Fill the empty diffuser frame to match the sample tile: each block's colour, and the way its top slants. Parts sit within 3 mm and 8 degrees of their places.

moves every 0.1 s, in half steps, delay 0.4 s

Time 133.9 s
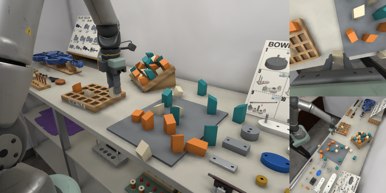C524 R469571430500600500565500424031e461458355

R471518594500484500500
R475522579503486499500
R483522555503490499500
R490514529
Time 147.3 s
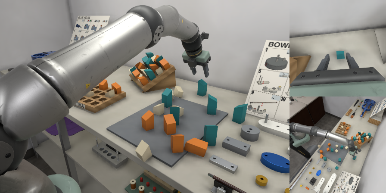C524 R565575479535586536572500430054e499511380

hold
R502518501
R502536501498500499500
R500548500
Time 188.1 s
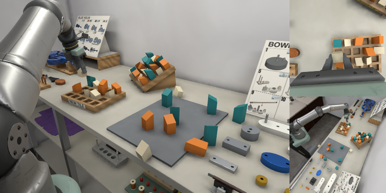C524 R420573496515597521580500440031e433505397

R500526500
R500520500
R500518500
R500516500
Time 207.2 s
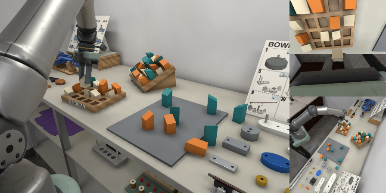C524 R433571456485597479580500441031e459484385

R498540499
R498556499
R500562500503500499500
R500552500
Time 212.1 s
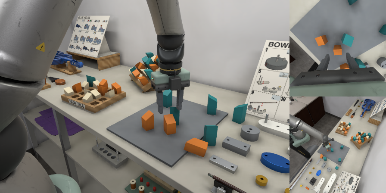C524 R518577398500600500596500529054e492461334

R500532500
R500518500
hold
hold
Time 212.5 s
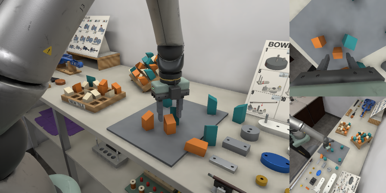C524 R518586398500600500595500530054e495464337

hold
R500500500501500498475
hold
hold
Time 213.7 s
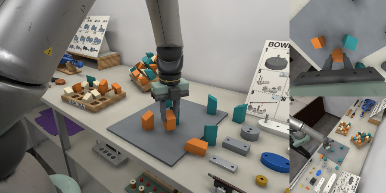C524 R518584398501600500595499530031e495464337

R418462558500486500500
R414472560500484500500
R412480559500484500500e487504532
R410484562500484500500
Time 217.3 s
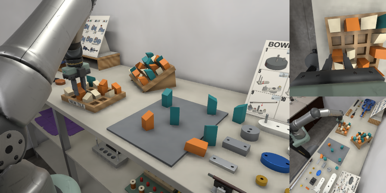C524 R424587464500600501559499580031e460490389

R502500501500500500505
hold
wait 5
R498500499
R498490499e504498498
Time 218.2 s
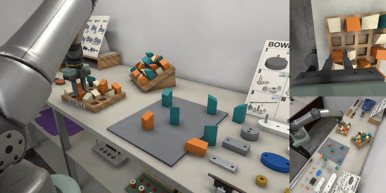C524 R424588464499600501559500580031e460491389

R500474500e506492494
R504462498e505484489
R507458493499500497500e502478485
R521462480499498495500
R547470461497496493500
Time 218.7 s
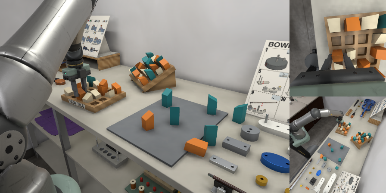C524 R424587464500600501559499580036e460491389

R568476446496496491518
R578482437496496488500
R580488434494496487500
R581490432494496487500
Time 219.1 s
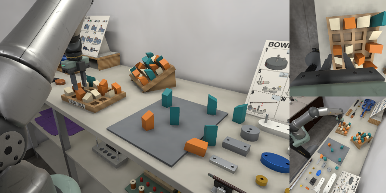C524 R427579462502600501559498581036e462486385

R584492432494496487500e526462450
R582494431495496490500
R583496433495496490500
R580496434494496487500
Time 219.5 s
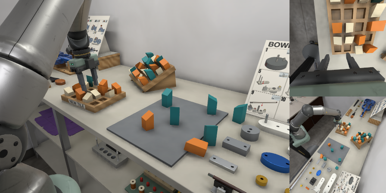C524 R443575448510599498556496583054e467475375

R581496432494498487500
R583496433493498489500
R583498433493496489500e513478456
R583500433494496487500e510480457
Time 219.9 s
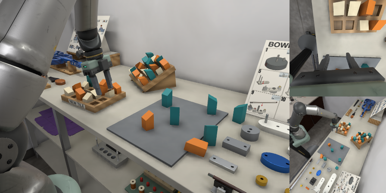C524 R461573433519598495553494585054e472466363

R581500432494496487500e503480460
R581500432493496489500e502482462
R583502433495496490500e503484464
R583502433496496488500e502486466
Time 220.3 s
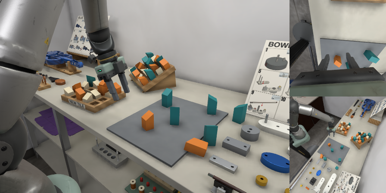C524 R480573418528596491550493586054e474460353

R581502432494498487500
R581504432494498487500
R583504433493496489500
R583506433493496489500
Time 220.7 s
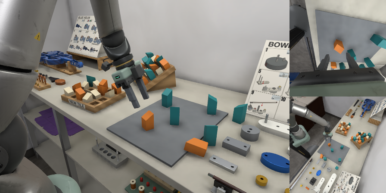C524 R498573403536592488547493588054e474456344

R579510436494496487500
R575512438493496489500e520504486
R563512450495498490500e522506490
R545514464
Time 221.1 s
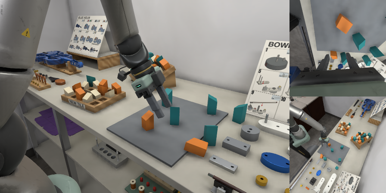C524 R516574388545588485544493590054e475454338

R523510481498500496500
R509504494
hold
hold
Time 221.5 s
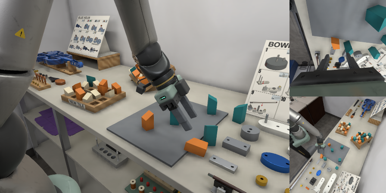C524 R533576375552583483541493591054e479455336

hold
R502522501501498498500
R502546501
R502562504
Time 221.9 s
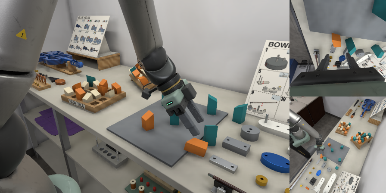C524 R536578372554582482541494591054e480456336

R501566505
R501554503
R501536503
R500518500
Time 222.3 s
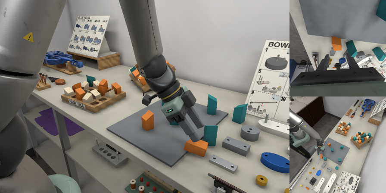C524 R536584373554582482540493591054e483458339

R500506500
Re506500494
hold
hold
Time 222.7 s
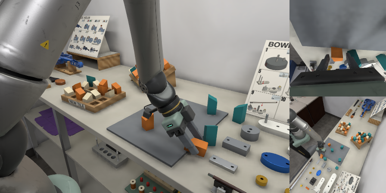C524 R536595373554582482540493591054e490465346

R500500500500498500460
R500500500500498500460
R500500500500500500463
hold
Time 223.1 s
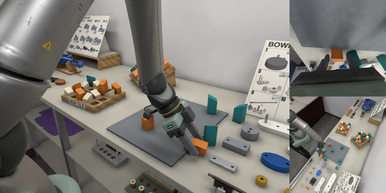C524 R536595373554582482540493591054e491466346

R499496502
R499476502502500504500
R494452506505502510500
R475436518512502519500
R455428536515502525500
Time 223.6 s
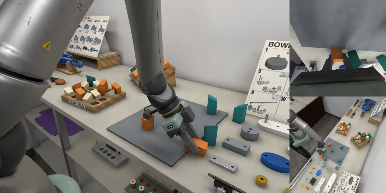C524 R536595373555582483540493592031e491466346

R439434550517502529500
R429448560519502530500e477478458
R420460566519504530500
R417468567516504531500
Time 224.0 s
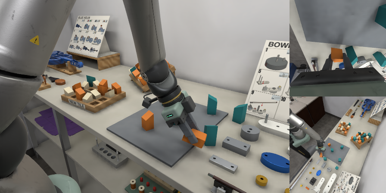C524 R534586375548587486541492591031e485459338

R415476570516502531500
R412482571518502532500
R411484572517504534500
R411488572515504533500e532516505
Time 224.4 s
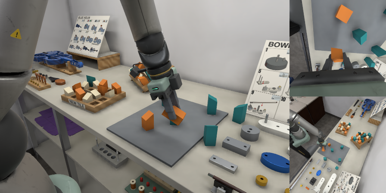C524 R519573388528596498545488589031e478453329

R411492572516502531500e539520510
R410494571516502531500
R410496571515504533500
R411496572517504534500
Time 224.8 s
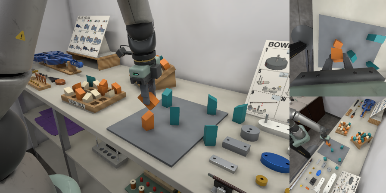C524 R500568403505599510550488586031e479453329

R411498572515502533500
R411502572515502533500
R411504572515502533500
R412506571515504533500
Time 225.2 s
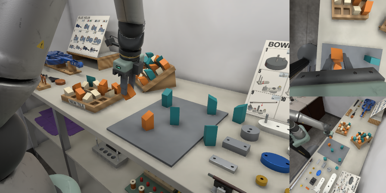C524 R480567419483596522554490584031e487458332

R416510566514504532500
R423512561513502529500
R443514547510502522500
R463516529507502516500
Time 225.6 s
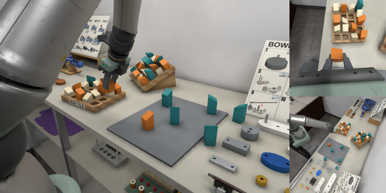C524 R461566435461586533557494582031e497467341

R480510514
hold
hold
hold
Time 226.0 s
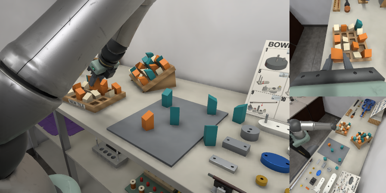C524 R445569448446574541560499580031e504480351

R500522500
R500544500
R500558500
R500562500
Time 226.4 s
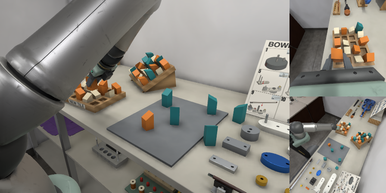C524 R443570450444571542560500580031e506483353

R500550500
R502536501
R500526500
R500520500
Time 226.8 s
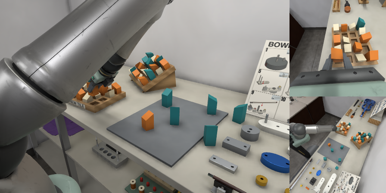C524 R443578450444571542560500580031e508488356

R501518498
R501516498
R501510498
hold
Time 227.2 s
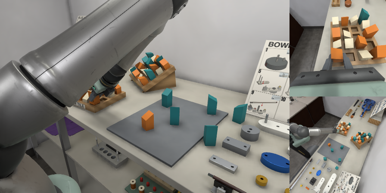C524 R443587450444571542560500580031e509493359

hold
R500500500500500500500
hold
hold
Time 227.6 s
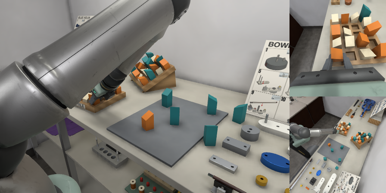C524 R443590450444571542560500580031e510495360

hold
R500500500500500500519
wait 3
R500490500
R500470500500498500500
